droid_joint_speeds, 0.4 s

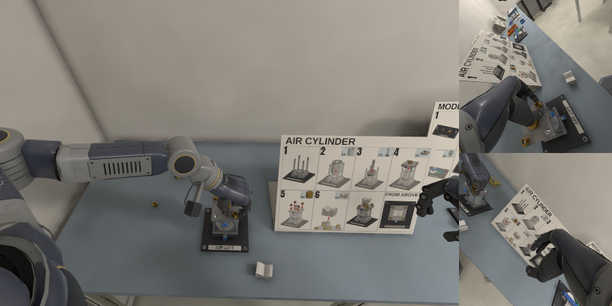R joints 80 69 -55 116 85 -92 -2, 402 -293 290, 0 0 -100, 87 50 0, 34, tips 15 22 125, 23 71 125, 6 71 125, -10 41 66, -21 39 60. L joints 52 84 -105 107 93 -43 -24, 414 88 129, 0 1 -100, -29 96 1, 7, tips 15 -31 124, 15 -62 125, 7 -45 63, -10 -43 56, -22 -42 51. Torso joints 654. Base. Head 15 45. Camera 111 21 668, 68 18 -71, 26 -97 0

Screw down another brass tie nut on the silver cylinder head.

[-0.01, 0.02, 0.02, 0.00, 0.02, -0.01, 0.01, 0.64, 0.000, 0.000, 0.000, 0.000, 0.000, 0.000, 0.000, 0.000, 0.000, 0.000, 0.000, 0.000, 0.000, 0.000, 0.000, -0.01, 0.04, -0.12, 0.44, -1.54, -0.09, 2.38, 0.92, 0.000, 0.000, 0.000, 0.000, 0.000, 0.000, 0.000, 0.001, 0.005, 0.000, 0.003, 0.003, 0.000, 0.001, 0.003, -0.007, 0.000, 0.000, 0.000, 0.00, 0.00]
